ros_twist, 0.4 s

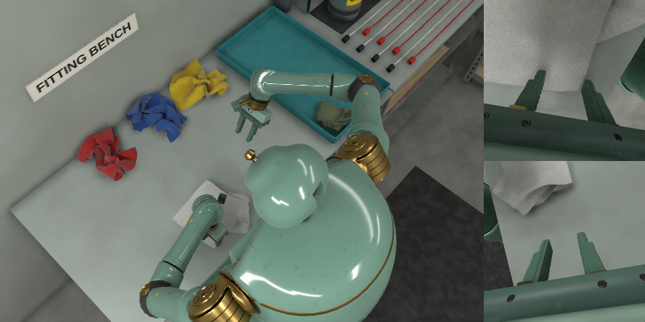R 473 -230 941, 1 42 -91, 100 0 1, 37. L 348 55 783, 0 0 -100, -100 -5 0, 52. Base. Camera -127 427 2330, 34 -36 -87, -73 -69 1

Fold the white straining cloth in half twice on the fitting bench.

right_twist: {linear: {x: 0.000, y: 0.000, z: 0.000}, angular: {x: 0.00, y: 0.00, z: 0.00}}
right_gripper: {position: 0.037}
left_twist: {linear: {x: -0.001, y: 0.000, z: -0.010}, angular: {x: 0.00, y: 0.00, z: 0.00}}
left_gripper: {position: 0.052}
cmd_vel: {linear: {x: 0.000, y: 0.000}, angular: {z: 0.000}}
